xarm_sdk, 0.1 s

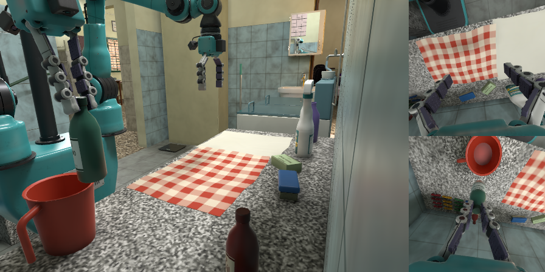R 482 -230 277, 27 0 -96, 0 100 0, 18. L 458 281 253, 0 0 -100, 0 100 0, 116. Camera 835 -479 317, -46 85 -26, 88 47 -3
right.set_servo_cartesian([482.2, -230.1, 277.4, 179.9, 15.5, -179.9])
right.set_gripper_position(135)
left.set_servo_cartesian([457.9, 281.1, 252.8, -180.0, -0.2, 180.0])
left.set_gripper_position(850)

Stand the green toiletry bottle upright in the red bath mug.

right.set_servo_cartesian([421.4, -236.4, 274.0, 180.0, 15.1, -179.9])
right.set_gripper_position(0)
left.set_servo_cartesian([457.9, 281.1, 252.9, -180.0, 0.0, 180.0])
